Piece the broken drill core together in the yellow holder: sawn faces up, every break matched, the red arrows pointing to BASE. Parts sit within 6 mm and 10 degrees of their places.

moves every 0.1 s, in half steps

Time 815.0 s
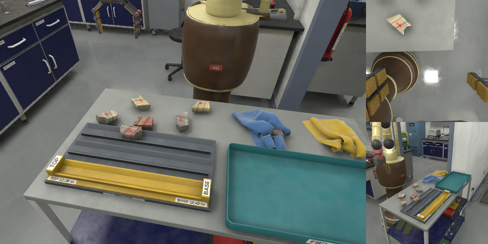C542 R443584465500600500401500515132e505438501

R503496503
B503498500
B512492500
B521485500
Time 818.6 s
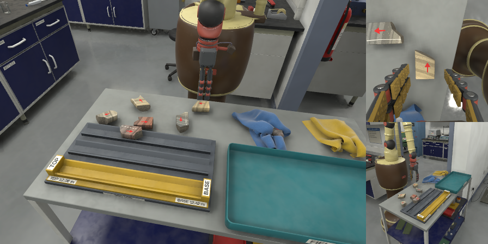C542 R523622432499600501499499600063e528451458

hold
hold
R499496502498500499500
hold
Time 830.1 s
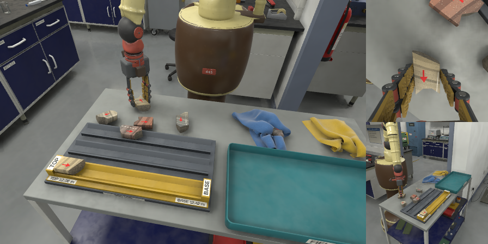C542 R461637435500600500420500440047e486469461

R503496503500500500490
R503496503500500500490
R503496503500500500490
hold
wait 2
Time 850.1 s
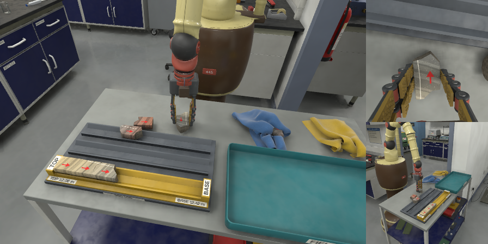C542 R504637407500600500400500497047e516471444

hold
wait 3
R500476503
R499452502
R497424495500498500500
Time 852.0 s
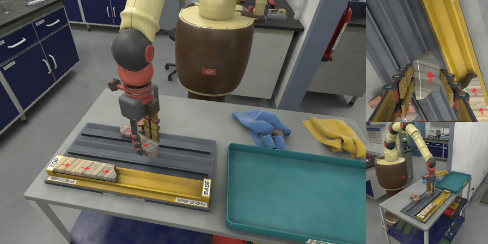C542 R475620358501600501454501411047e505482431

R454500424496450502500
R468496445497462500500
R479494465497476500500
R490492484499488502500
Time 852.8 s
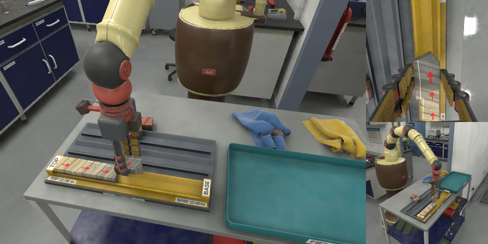C542 R467621344500600500483500401047e501492426

hold
hold
R502494501
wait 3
R497514500
R493532499
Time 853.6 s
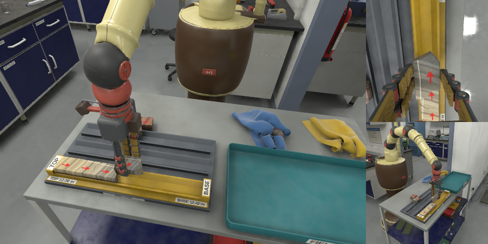C542 R467621344500600500483500401047e501493425

R492548501
R493544499
R496534502
R496518502
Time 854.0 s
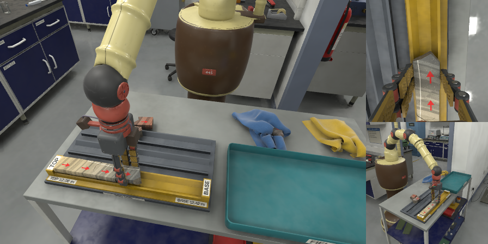C542 R465632344500600501483501401047e499501423

R497504503
hold
hold
R502498501500500500516
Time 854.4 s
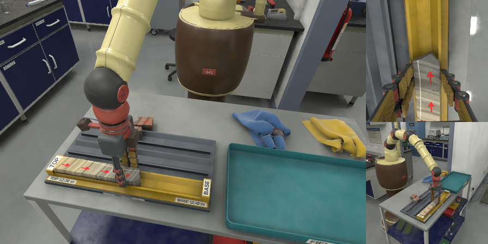C542 R464633344500600500483500402047e499502423

hold
hold
hold
hold
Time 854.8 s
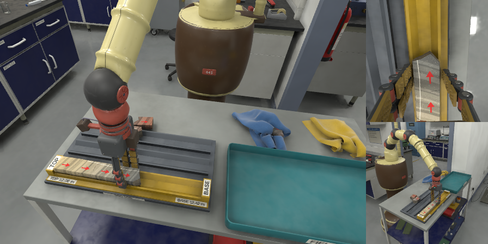C542 R464633344500600500483500402058e499502423

hold
hold
hold
R502486501
R502468501
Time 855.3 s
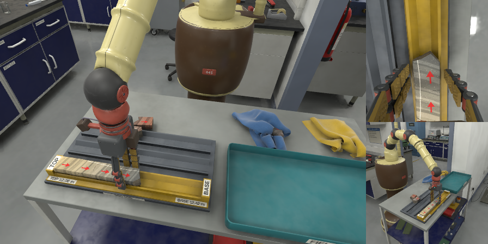C542 R464633344500600500483500402063e499502423

R502440501
R502418504
R515412510500510500500
R540422517500528500500
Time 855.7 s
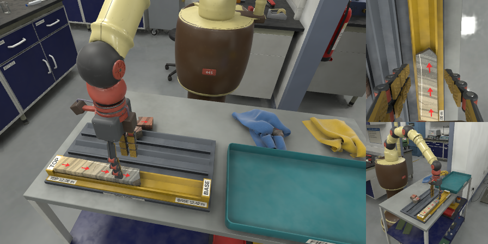C542 R465618344500600500480500402063e501491426

R569446526500546500500
R591472531503562500500
R603494538503570500500
R606500541501574498500
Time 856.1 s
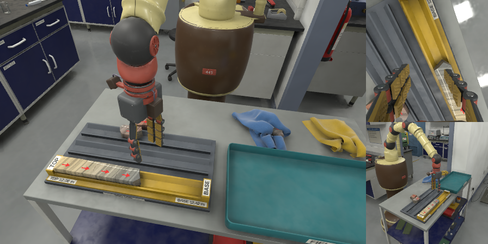C542 R482612350499600500442500418063e510479430

R605500542501574498500
R605500542501574498500
R606500541500572500500
R606500541501572498500
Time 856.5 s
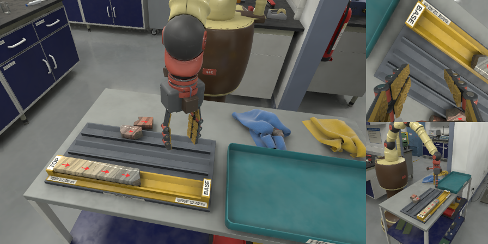C542 R505612358499600500409499459063e522471434

R607500543501574498500
R605500542500574497500
R605500542500574497500
R605500539501574498500
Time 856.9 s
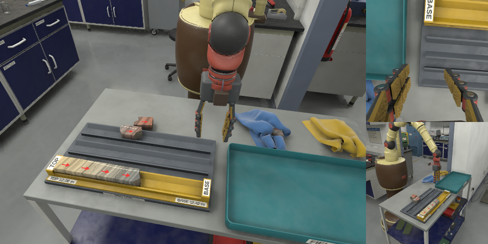C542 R527613367499600499401499512063e533466438

R605502539501574498500
R606500538500572497500
R604500541500572497500
R602498542501574498500
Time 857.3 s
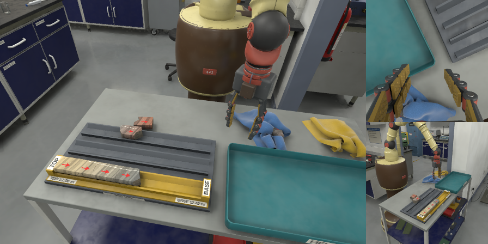C542 R550614374499600500421500561063e545463442

R599500543501574498500
R601498541500574497500
R601498541500574497500
R601498541500574497500
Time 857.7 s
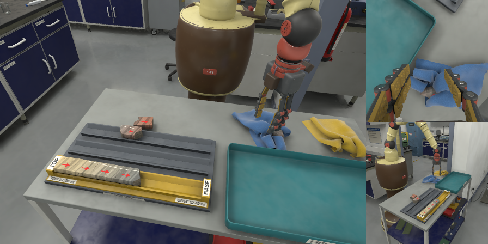C542 R572614383499600500463500593063e557461446

R595500539500568497500
R585502536501560498500
R567500529501548498500
R546498520500534497500
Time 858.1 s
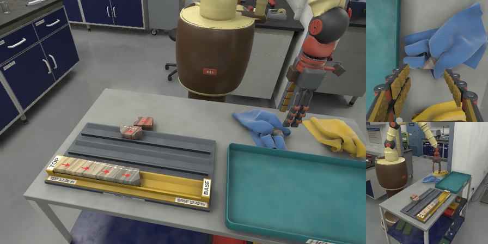C542 R588615389499600500503500600063e567461449

R525496513500520497500
hold
hold
hold
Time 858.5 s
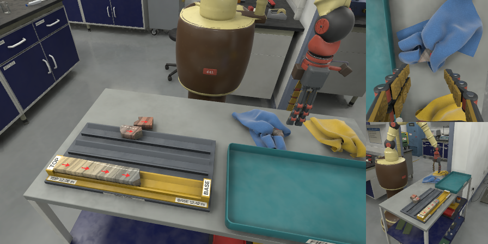C542 R593615391500600500515500599063e569461450

R499496502500500500500
R497496503500498500487
R491500508500486500500
R480506518500472500500
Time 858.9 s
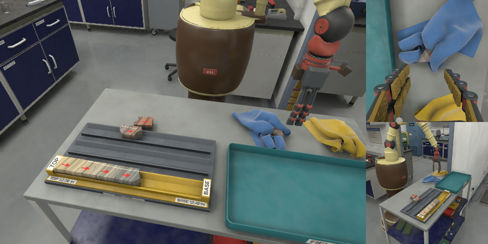C542 R593615392500600500511500599063e568461450

R463514529500450500500
R450518539498432499500
R442522548498420499500
R438524553500412500500
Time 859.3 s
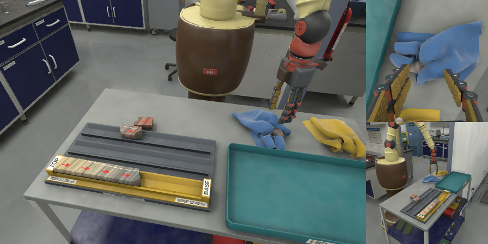C542 R584620399501600500467501594063e564460451

R438526553502410501500
R441528547500414503500
R454536537499434502500
R470542524500456500500
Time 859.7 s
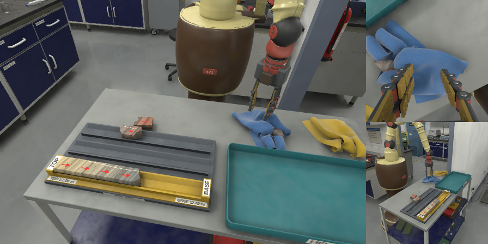C542 R573625408500600500422500563050e559462450

R487548513502476501500
R497548503
R500544503
R499536504
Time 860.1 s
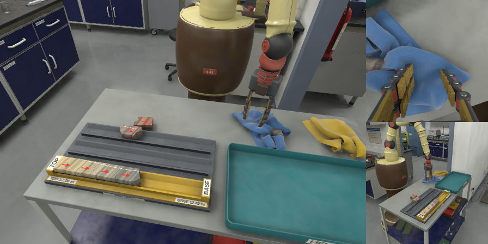C542 R571637409500600501414500551050e561469445

R498520506
R499506504
hold
hold
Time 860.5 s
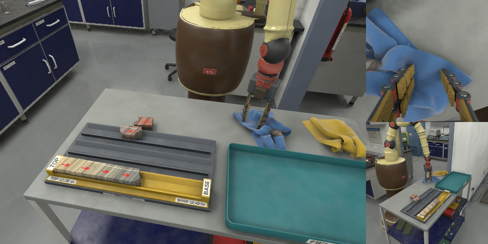C542 R571640410500600500414500551049e561472444

R499498502500500500490
R499498502500500500490
R499498502500500500490
hold
hold
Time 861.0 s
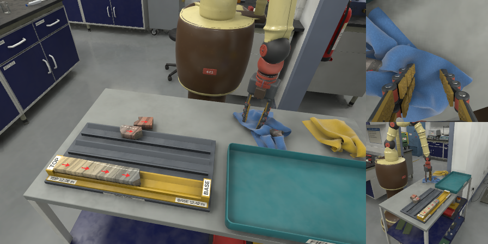C542 R571640410500600500414500551044e561472444

R499498502500500500490
hold
hold
hold
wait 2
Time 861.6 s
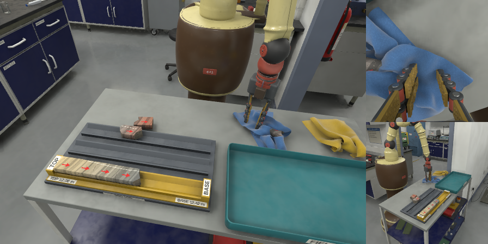C542 R571640410500600500414500551034e561472444

hold
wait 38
R500498503500500500490
R502498501500500500490
R504498498500500500490
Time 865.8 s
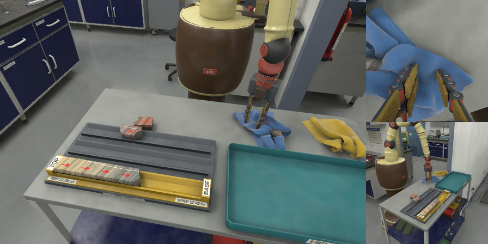C542 R571640410500600500414500551034e561472444

R509498495
R515498491500500500490
R515498491500500500490
R514498493500500500490
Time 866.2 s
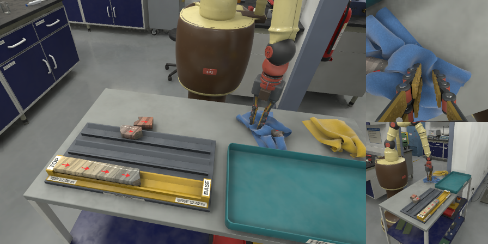C542 R574640408500600500414500551019e563472443

R512498495500500500491
R511498496500500500494
R507498498500502500495
hold
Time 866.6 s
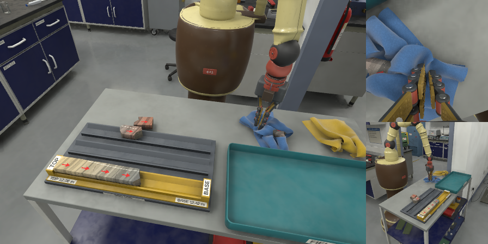C542 R576640406499600500414499552005e564473443

hold
hold
hold
R499498502498498499490
hold
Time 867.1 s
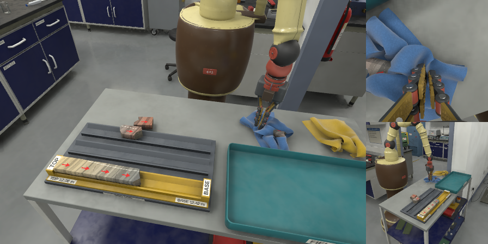C542 R576640406500600500414500551004e564473443

R497498503500500500500
hold
hold
R499498504505500504500
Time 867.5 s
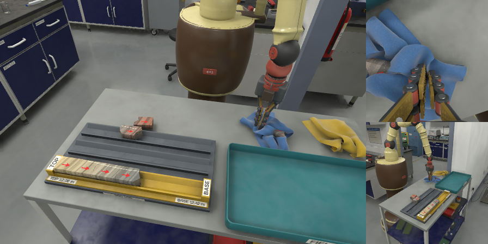C542 R576640406500600500414500551004e564473443

R499498504508500512500
R499498504514500521500
R497496503517500530500
R495494503521500535500
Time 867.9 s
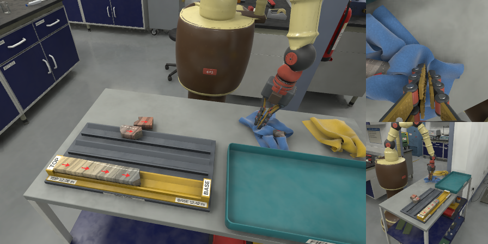C542 R576640407486599509415484551004e570476441

R493494505519500536500
R493494505519500536500
R493494505521500535500
R492496506522500536500
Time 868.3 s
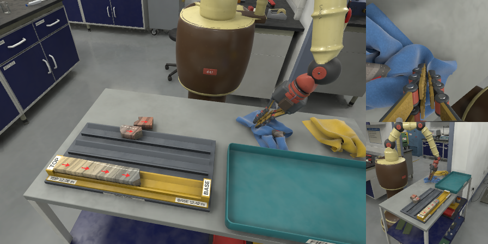C542 R575639407460588524424453545003e579484437

R492496506522500536500
R491498508522500536500
R490498510521500535500
R486500511521498535500
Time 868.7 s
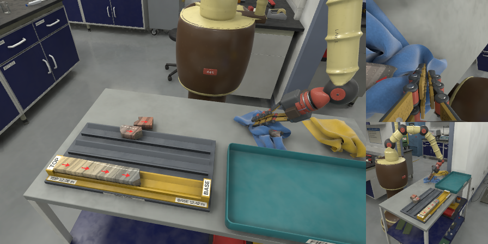C542 R574639408440571537439429536003e587498432

R484498513519498531500
R486500511515500525500
R488500508510500519500
hold
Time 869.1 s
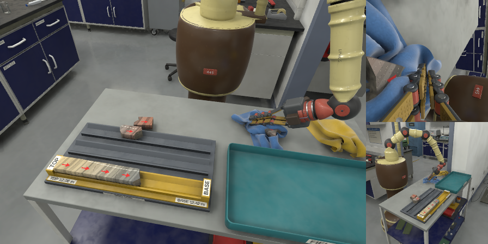C542 R572639409429556542452417529003e592510429

hold
hold
hold
hold
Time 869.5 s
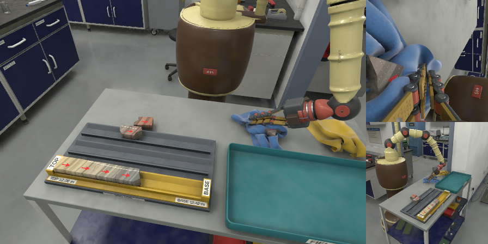C542 R572639409429556542452417529003e592510429

R492498506496500492500
R487496510490500481500
R481494513483502468500
R477492515476502457500
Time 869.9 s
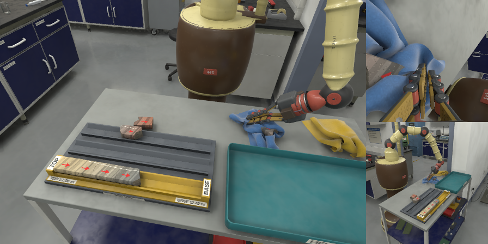C542 R569639411439570536439429536003e588501431

R475490515472500452500
R473490517471500450500
R475490515471500450500
R476490514471502450500
